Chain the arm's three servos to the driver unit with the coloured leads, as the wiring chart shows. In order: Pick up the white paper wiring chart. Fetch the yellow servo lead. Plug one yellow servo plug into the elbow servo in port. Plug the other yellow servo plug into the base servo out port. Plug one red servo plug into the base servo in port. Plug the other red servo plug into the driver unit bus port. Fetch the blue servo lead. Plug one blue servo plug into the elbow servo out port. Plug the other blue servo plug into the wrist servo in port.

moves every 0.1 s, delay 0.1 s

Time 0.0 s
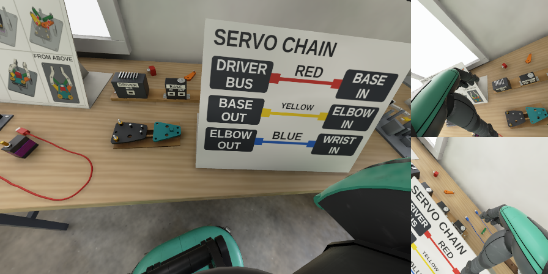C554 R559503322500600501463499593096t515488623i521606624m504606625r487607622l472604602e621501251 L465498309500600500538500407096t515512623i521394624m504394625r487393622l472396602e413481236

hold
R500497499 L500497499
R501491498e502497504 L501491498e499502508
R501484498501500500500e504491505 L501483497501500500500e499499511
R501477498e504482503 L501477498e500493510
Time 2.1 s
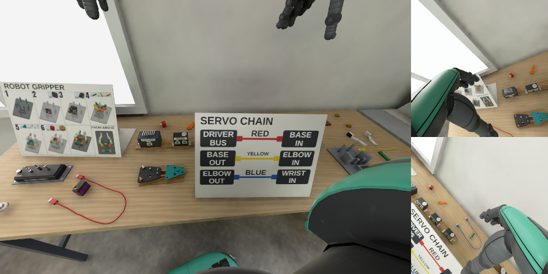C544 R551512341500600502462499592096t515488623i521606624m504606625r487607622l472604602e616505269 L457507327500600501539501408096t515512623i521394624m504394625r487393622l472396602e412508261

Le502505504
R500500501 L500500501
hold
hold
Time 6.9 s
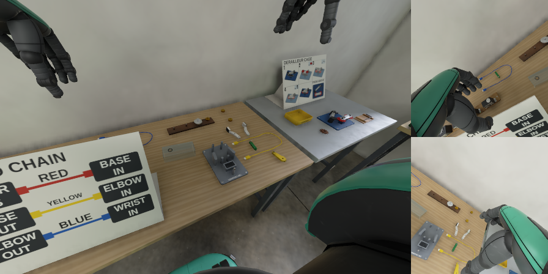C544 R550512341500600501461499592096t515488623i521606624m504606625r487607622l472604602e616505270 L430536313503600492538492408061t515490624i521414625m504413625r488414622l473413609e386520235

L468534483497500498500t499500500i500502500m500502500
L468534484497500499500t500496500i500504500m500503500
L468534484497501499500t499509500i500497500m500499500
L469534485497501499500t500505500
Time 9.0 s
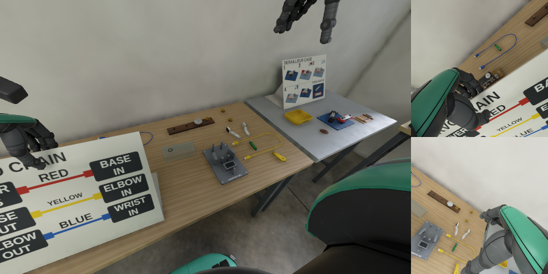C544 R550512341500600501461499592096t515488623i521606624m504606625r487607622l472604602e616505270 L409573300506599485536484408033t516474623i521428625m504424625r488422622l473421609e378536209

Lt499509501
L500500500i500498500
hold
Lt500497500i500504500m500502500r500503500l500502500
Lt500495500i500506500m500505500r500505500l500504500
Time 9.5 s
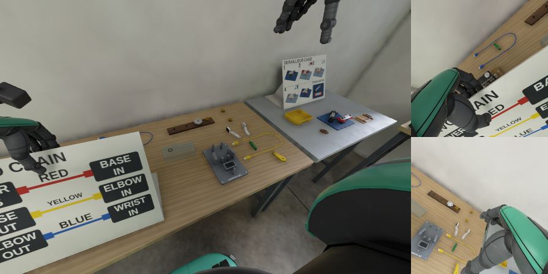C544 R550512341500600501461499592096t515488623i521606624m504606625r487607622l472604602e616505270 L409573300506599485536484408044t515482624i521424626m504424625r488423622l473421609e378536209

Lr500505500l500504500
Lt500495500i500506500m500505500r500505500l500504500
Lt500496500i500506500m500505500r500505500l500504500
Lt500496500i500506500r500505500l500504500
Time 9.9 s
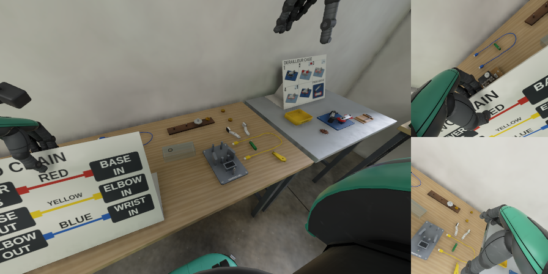C544 R550512341500600501461499592096t515488623i521606624m504606625r487607622l472604602e616505270 L409573300506599485536484408030t515477624i521432626m504430625r488429622l473426609e378536209

Lt500496500i500506500m500505500r500505500l500505500
Lt500496500i500506500m500505500r500505500l500505500
Lt500496500i500506500r500505500l500505500
Lt500495500i500507500m500505500r500505500l500505500
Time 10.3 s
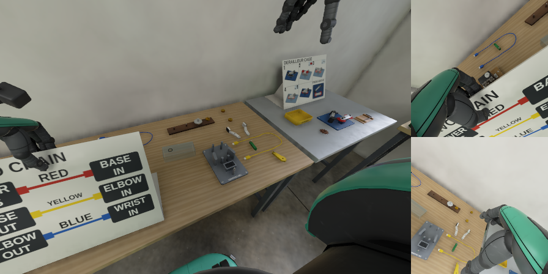C544 R550512341500600501461499592096t515488623i521606624m504606625r487607622l472604602e616505270 L409573300506599485536484408019t515472624i521439626m504436625r488436622l472432609e378536209

Lt500495500i500507500m500505500r500505500l500505500
Lt500495500i500507499m500505500r500505500l500506500
Lt500495500i500506499m500505500r500505500l500506500
Lt500495500m500505500r500505500l500506500
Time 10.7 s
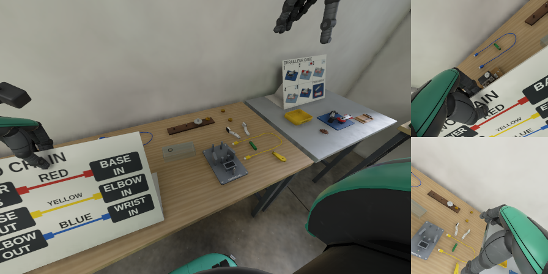C544 R550512341500600501461499592096t515488623i521606624m504606625r487607622l472604602e616505270 L409573300506599485536484408007t515466625i521447625m504442625r488442622l472439609e378536209

Lt500495500i500501500m500505500r500505500l500506500
Lt500495500m500505500r500505500l500506500
Lt500499500i500501500m500502500r500505500l500501500
Lt501491497i500505498m500501499r500506500l501502499
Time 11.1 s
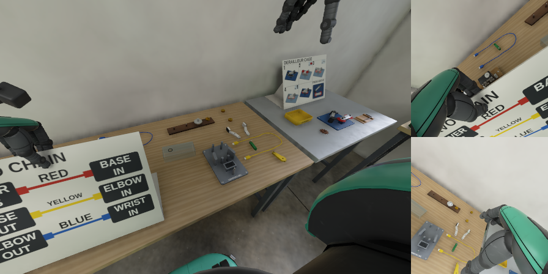C544 R550512341500600501461499592096t515488623i521606624m504606625r487607622l472604602e616505270 L409573300506599485536484408002t515464625i521447626m504447625r488447622l471444610e378536209

Lt502482493i499509496m500502498r500503499l502503499
Lt503476490i499511495m500503497r501504498l501503499
Lt502478491m500503498r501505497
Lt502478491i499511496m500504499r501505498
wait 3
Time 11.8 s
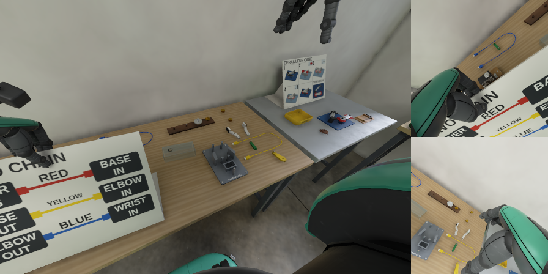C544 R550512341500600501461499592096t515488623i521606624m504606625r487607622l472604602e616505270 L409573300506599485536484408000t515462624i521449625m504448625r487448623l472444610e378536209

L504494489
L509488477
L513483467
L515481463501499500500
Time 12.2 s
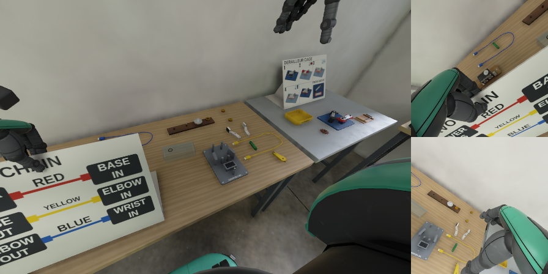C544 R550512341500600501461499592096t515488623i521606624m504606625r487607622l472604602e616505270 L413569292506599485536484408000t515462624i521449625m504448625r487448622l472445609e378535203

L514476465
L511469470
L506460483
L502455493
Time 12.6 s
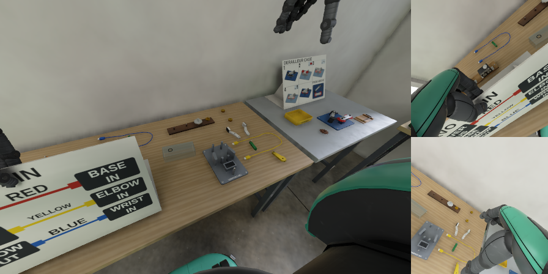C544 R550512341500600501461499592096t515488623i521606624m504606625r487607622l472604602e616505270 L417558280506599487537485408000t515462624i521449626m504449624r488450622l473446609e378532196

L498453498e501487513
L493454497
L483460492499496500500i499513494
L473471485499491500500
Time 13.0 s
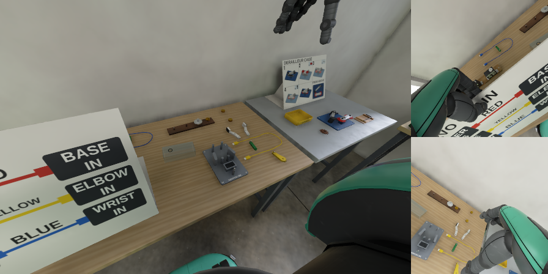C544 R550512341500600501461499592096t515488623i521606624m504606625r487607622l472604602e616505270 L414540278506599486539485409000t515462624i521449626m504449625r488450622l473446609e378528200

L464483481500489501500
L460492479500488501500
L458497478500488500500
L459498478500488500500
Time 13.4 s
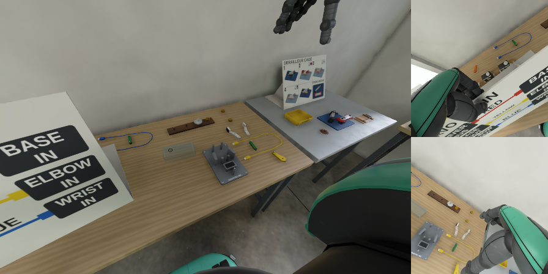C544 R550512341500600501461499592096t515488623i521606624m504606625r487607622l472604602e616505270 L398536270509599487553485417000t516462624i523449625m504449624r488450622l473446609e380530189

L459498478500488500500
L460498478499488501500
L460498478499488501500
L459498478500488501500
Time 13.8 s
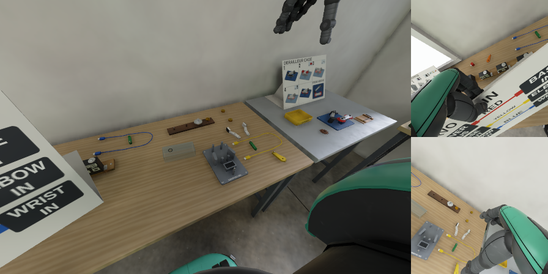C544 R550512341500600501461499592096t515488623i521606624m504606625r487607622l472604602e616505270 L382535261511599489567484427000t516462624i523449625m504449625r488450622l473446609e382532179

L459498477500489500500
L461499475500488500500
L466499470500488501500e507507483
L472500465500488501500
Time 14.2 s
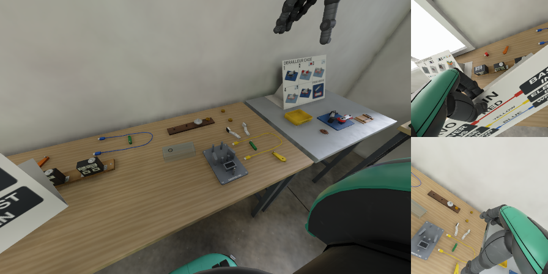C544 R550512341500600501461499592096t515488623i521606624m504606625r487607622l472604602e616505270 L366535250513599491578484439000t516462624i523449625m504449625r488450622l473446609e386534172

L479500460500488500500
L485502457499488500500
L490502455500488501500e522503469
L493502454500489501500e529495464
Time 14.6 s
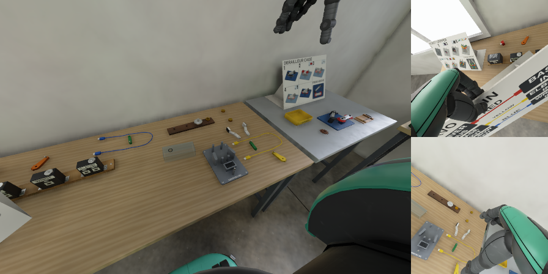C544 R550512341500600501461499592096t515488623i521606624m504606625r487607622l472604602e616505270 L359536233514599493587485454000t516462624i523449625m504449624r488450622l473446609e393537160

L493502454499489500500e533488464
L493501454499489500500e537482466
L493501455500489500500e540482468
L493501455500489500500e537488474
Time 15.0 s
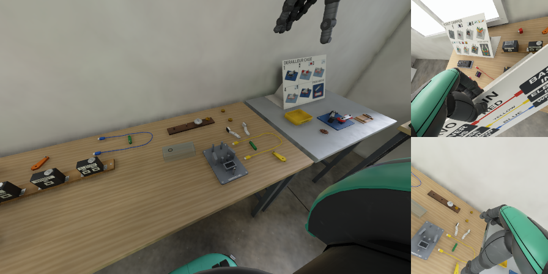C544 R550512341500600501461499592096t515488623i521606624m504606625r487607622l472604602e616505270 L356538214515599495594484468000t516462624i523449625m504449624r488450622l473446609e408531146

L493502454500489500500e530499481
L493502454500489500500
L492502454500489500500e519510489
L493502456499489500500t501480492m501503498r501504498e516510491
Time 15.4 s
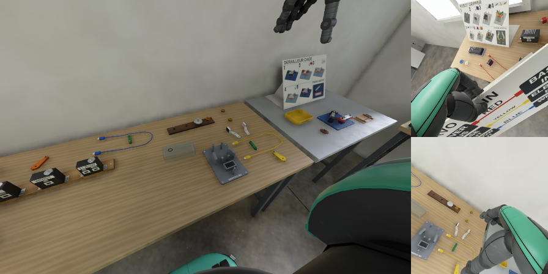C544 R550512341500600501461499592096t515488623i521606624m504606625r487607622l472604602e616505270 L353539195515599498597485483000t516462624i523449625m504449624r488450622l473446609e419532139

L494502463499491500500
L496501473499494500500
L498499487500497500500
L500499496
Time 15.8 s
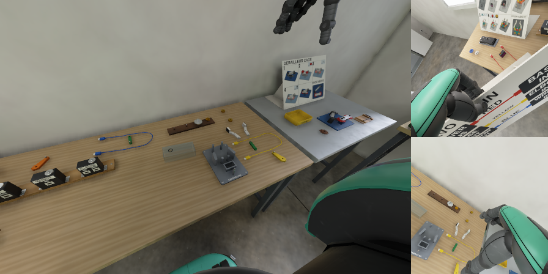C544 R550512341500600501461499592096t515488623i521606624m504606625r487607622l472604602e616506270 L351540183516599499598484493000t516462624i523449625m505449624r488451621l473446609e424534138

hold
L500499501
hold
hold
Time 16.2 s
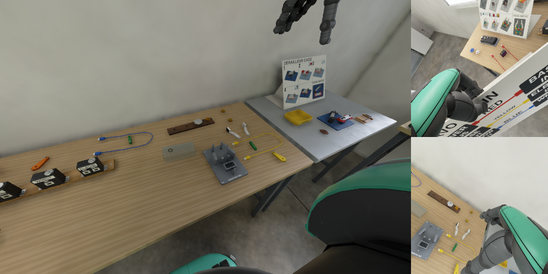C544 R550512341500600501461499592096t515488623i521606624m504606625r487607622l472604602e616506270 L351540183516599499599484493000t516462624i523449625m505449624r488450622l473446609e424534137

hold
R502501500500501500500
R505502501499502501500
R508504501499503501500
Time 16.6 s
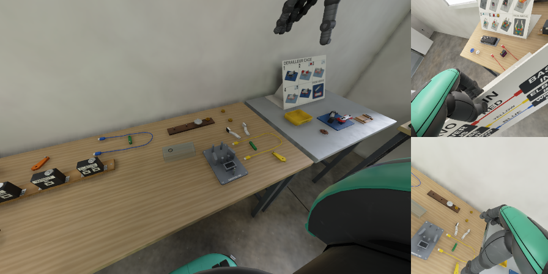C544 R551513341500600500463499593096t515488623i521606624m504606625r487607622l472604602e616506270 L351540183516599499599484493000t516462624i523449625m505449624r488450622l473446609e424534137

R511505501499505502500e504506496 Li497514494m500502499r500503498
R513507501498507503500e504506494
R515509501497508503500e505509495
R515512502497508503500e506513497
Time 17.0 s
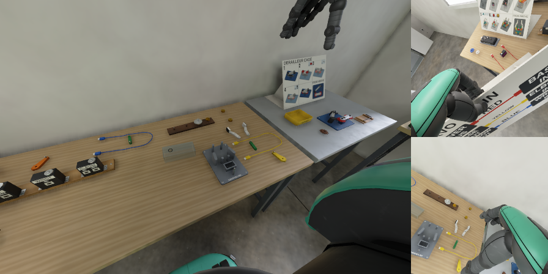C544 R556515342496600498471501596096t515488623i521606624m504606625r487607622l472604602e618510268 L351540183516599499599484493000t516462624i523449625m505449624r488450621l473446609e424534138

R516514502497509503500e506514497
R516516502496510504500
R514517502495510504500
R512519502495510504500e505517501
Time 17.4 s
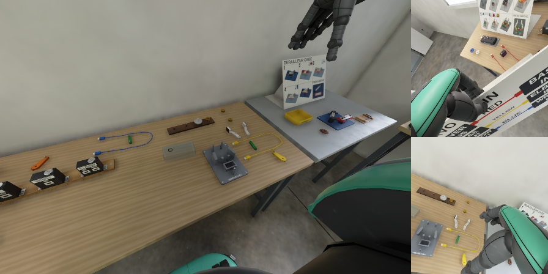C544 R562522342489599493484505599096t515488623i521606624m504606625r487607622l472604602e621516267 L351540183516599499599484493000t516462624i523449625m505449624r488450621l473446609e424534137

R509520501495510504500e505520502
R505521502495509504500e503521506
R502522502495509503500e501520509
R498522503495508502500e500519511
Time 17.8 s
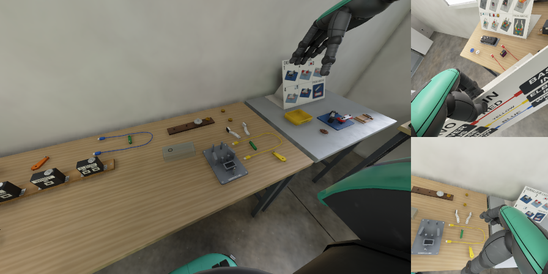C544 R564530343482598488497511599096t515488623i521606624m504606625r487607622l472604602e622524269 L351540183516599499599484493000t516462624i523449625m505449624r488450621l473446609e424534137

R494520503495508501500e498516514
R491519503495507501500e497515515
R489517502496507500500e497513515
R487515502497506499500e496510516
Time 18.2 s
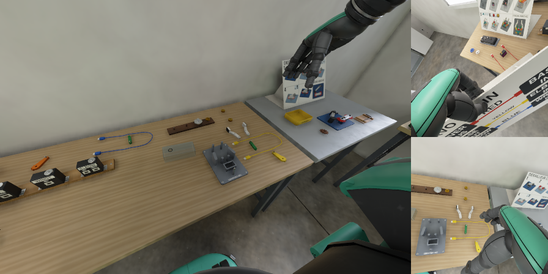C544 R561538344479596484508518598096t515488623i521606624m504606625r487607622l472604602e621530275 L351540183516599499599484493000t516462624i523449625m505449624r488450621l473446609e424534137

R485512502498506498500e495506517
R484511502499505497500e493503516
R484508502500505496500
R486506502501505495500
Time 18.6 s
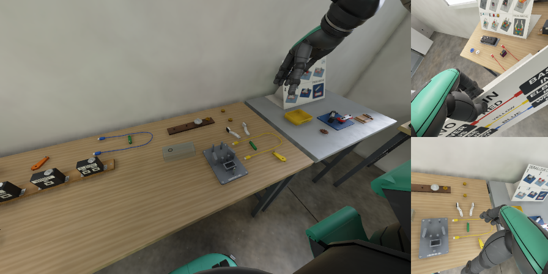C544 R554543345481597484516519597096t515488623i521606624m504606625r487607622l472604602e618532281 L351540183516599499599484493000t516462624i523449625m505449624r488450621l473446609e424534137

R488504502502506494500e491499516
R489502501503506494500
R491501501503506494500
R493501501503505494500
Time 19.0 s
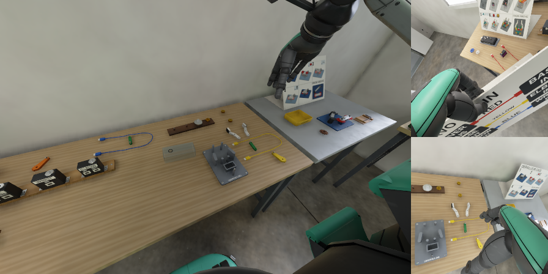C544 R550545346488599489526514596096t515488623i521606624m504606625r487607622l472604602e614533288 L351541183516599499598484493000t516462624i523449625m505449624r488450621l473446609e424534137

R495499501504505494500
R497497501504505495500 Li497515493
R499497501504505495500
R500497501504505496500
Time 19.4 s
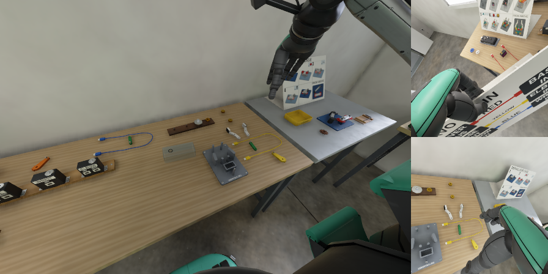C544 R548544346495600495534506594096t515488623i521606624m504606625r487607622l472604602e611533292 L351540183516599499599484493000t516462624i521449625m505449624r488450621l473446609e424534137

R500497501503504496500e504467489 Li498514494e500500501
R501498501503503497500
R503498501502504497500
R505500501502504498500 Li501512495r501502499
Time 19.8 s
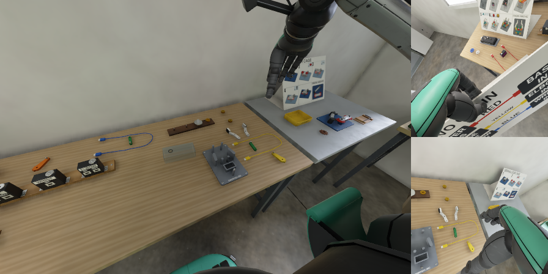C544 R548543347499600499537501593096t515488623i521606624m504606625r487607622l472604602e611527292 L351541184516599499598484493000t514462624i518449625m505449624r488451621l473446609e424535137

hold
hold
R501501500 Lt502480492r500501500
hold
